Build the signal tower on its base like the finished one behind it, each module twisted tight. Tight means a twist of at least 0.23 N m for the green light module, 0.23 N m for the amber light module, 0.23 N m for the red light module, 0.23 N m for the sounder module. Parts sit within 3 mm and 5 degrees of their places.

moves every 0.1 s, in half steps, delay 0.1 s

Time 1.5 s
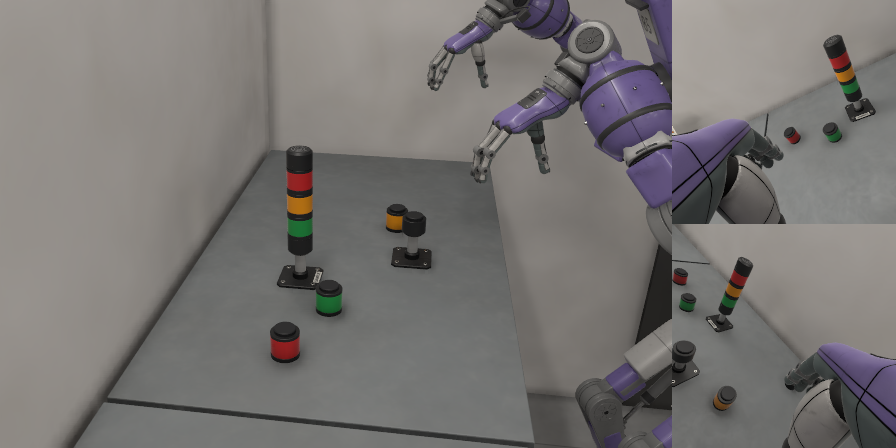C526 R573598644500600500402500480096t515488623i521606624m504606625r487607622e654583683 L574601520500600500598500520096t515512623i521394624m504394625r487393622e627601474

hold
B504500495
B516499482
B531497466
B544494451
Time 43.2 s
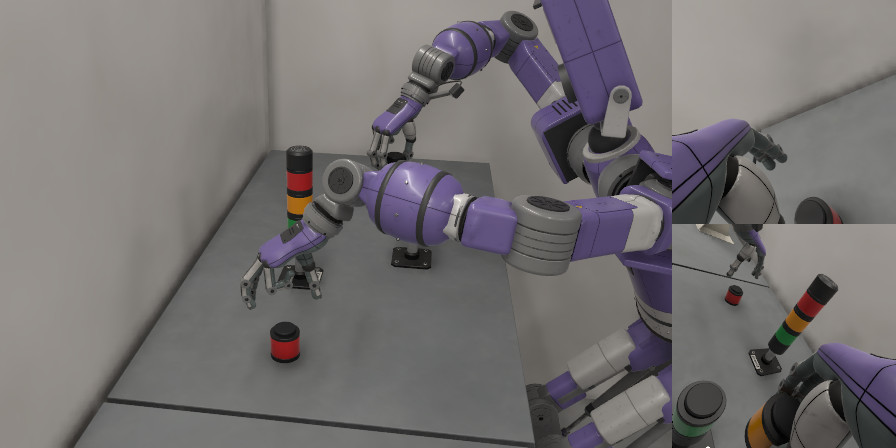C526 R533630599501600500416501446042t515516624i525572626m505572625r490542556e604576667 L482649499500600500598500521092t515506625i524400626m506399625r490460566e573605468

Rt505542486i496476493r500501500 L489500543500504500500 B499507513
L491500533500504500500 B499505509
L494500520 B500503505
L500500508
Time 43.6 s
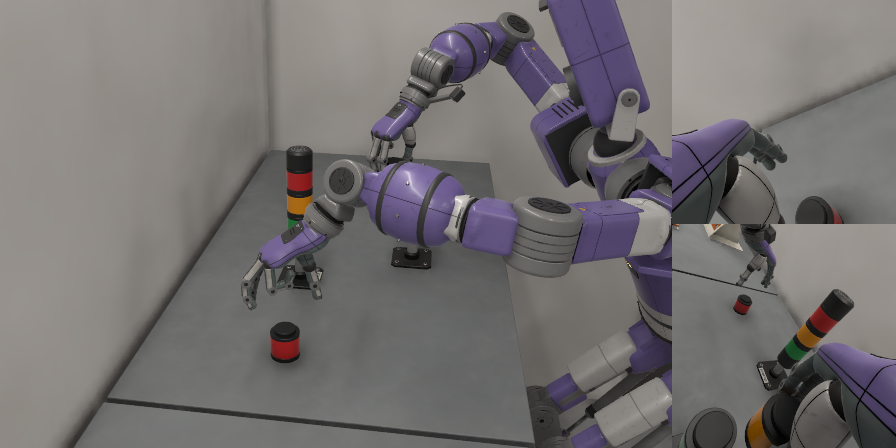C526 R533630591501600500418501443042t515515624i524572626m505572625r490543556e601576662 L482649498500600500598500521092t515506625i524400626m506399625r490460566e573605467

hold
hold
hold
L500500498
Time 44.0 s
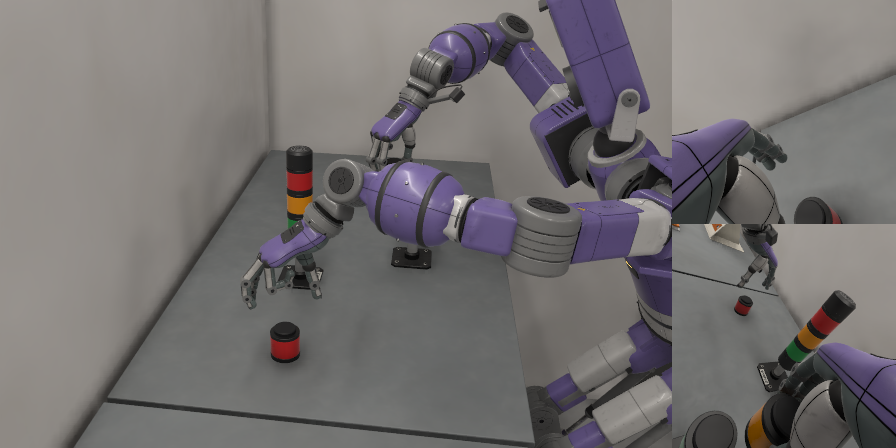C526 R532630591501600500418500443042t515515624i524572626m505572625r490543556e601576662 L482649499500600500598500521092t515506625i524400626m506399625r490460566e573605468

hold
hold
R503496497500492500500 L500500500
R509494494500484500500
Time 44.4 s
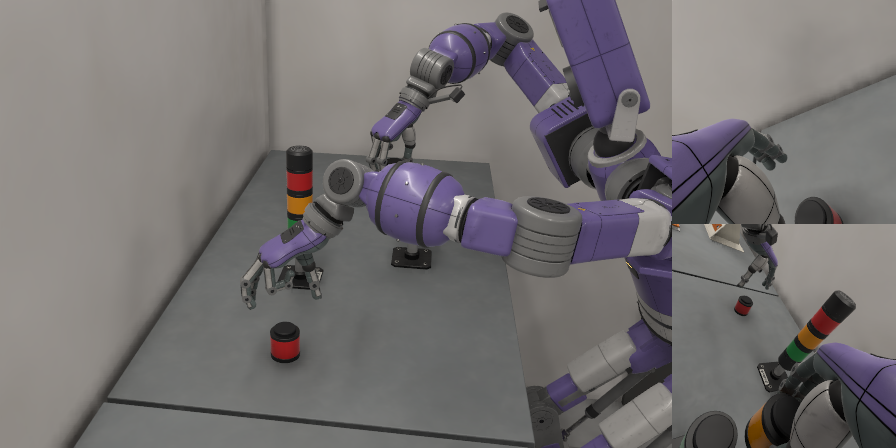C526 R533630591501600500418501442042t515515624i524572626m505572625r490543556e601576662 L482649498500600500598500521092t515506625i524400626m506399625r490460566e573605468

R513494493498478500500
R515494493498474500500
R516494490498470498500
R516496488500468498500
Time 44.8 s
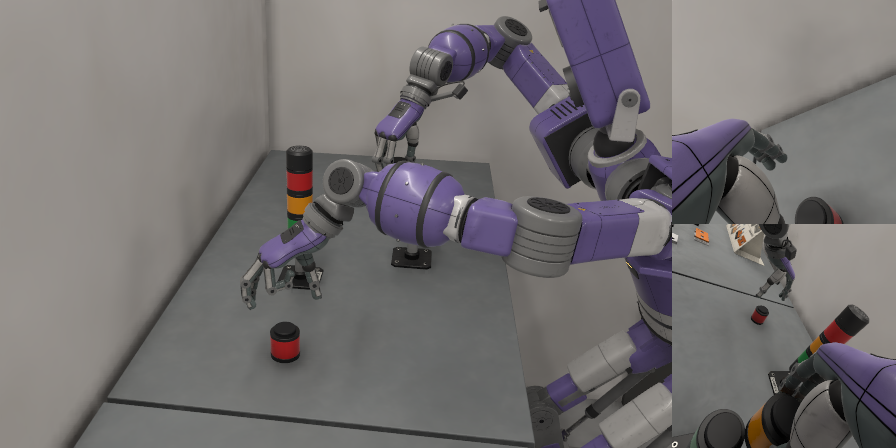C526 R535628589501600499430500429042t515515624i524572626m505572625r490543556e600580664 L482649498500600500598500521092t515506625i524400626m506399625r490460566e573605468

R518496488500466500500t504543486i497476492m501481493
R522498487498466500500
R522500489498466498500
R520500490498466498500
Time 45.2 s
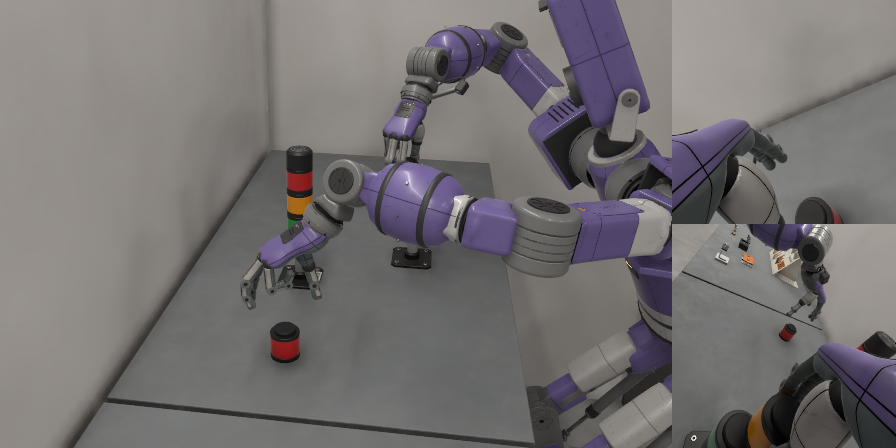C526 R540628586501600499450499414042t515515625i524572625m506572625r490543556e598583664 L482649498500600500598500521092t515506625i524400626m506399625r490460566e573605468

R516504490500468498500
R514508489500472498500
R510508492500476498500
R507508494498482500500
